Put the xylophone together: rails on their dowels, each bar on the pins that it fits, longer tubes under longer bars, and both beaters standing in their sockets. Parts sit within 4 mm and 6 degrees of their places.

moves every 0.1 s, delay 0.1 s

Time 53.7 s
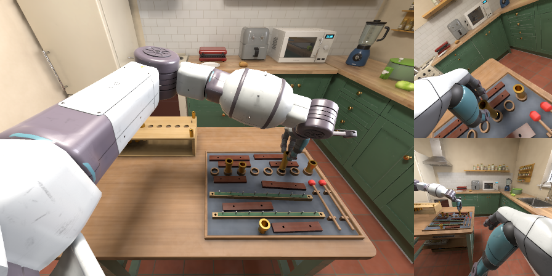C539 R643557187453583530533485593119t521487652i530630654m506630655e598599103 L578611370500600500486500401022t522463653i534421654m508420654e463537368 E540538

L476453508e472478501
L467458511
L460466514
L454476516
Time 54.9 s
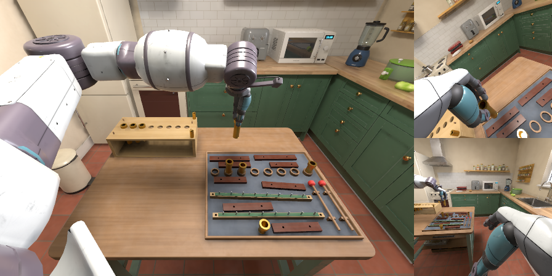C539 R644558188453583531533485593119t521487652i530630654m506630655e598599104 L522584388500600500485500401022t521463653i534421654m508420654e402530360 E540538

L448494517e450510478
L447494517e452511476
L447492518e454510474
L447495519e457511473
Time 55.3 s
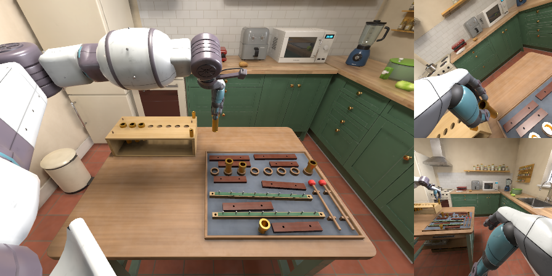C539 R644557187454583531533485593119t521487652i530630654m506630655e599599103 L500581395500600500485500401022t521463653i534421654m508420654e381533350 E540538

L448496518
L449495518
L448496518
L447496517
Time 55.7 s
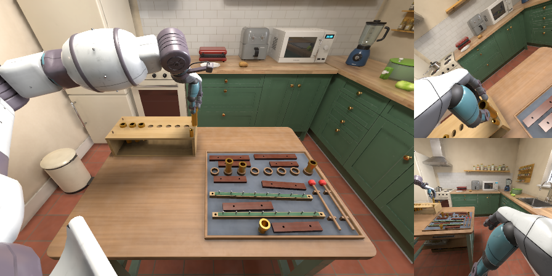C539 R643556187453583531533485593119t521487652i530630654m506630655e599598103 L479578403500600500485500401022t521463653i534421654m508420654e366538338 E540538

L445496516
L445496517
L446497517
L447499517
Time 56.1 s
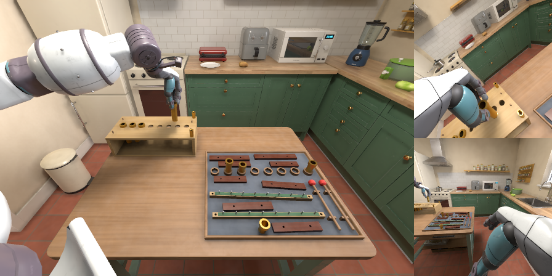C539 R643556187453583531533485593119t521487652i530630654m506630655e599598103 L459577409500600500485500401022t521463653i534421654m508420654e356542329 E540538

Re500499500 L447502517e479514473
L448507516t500489497i499507498m501506498
L452513515
L463523513
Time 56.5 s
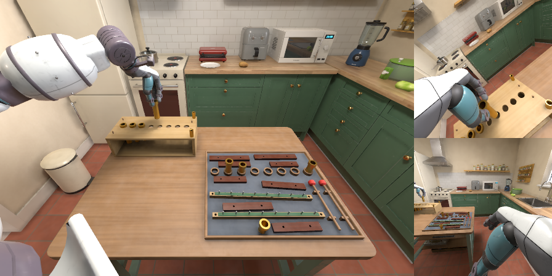C539 R644557187453583530533485593119t521487652i530630654m506630655e599599103 L435580416500600499485499401022t521463653i534421654m509420654e346548315 E540538

L476528509
L489524505e495504492
L496516502e498504496
L499508501
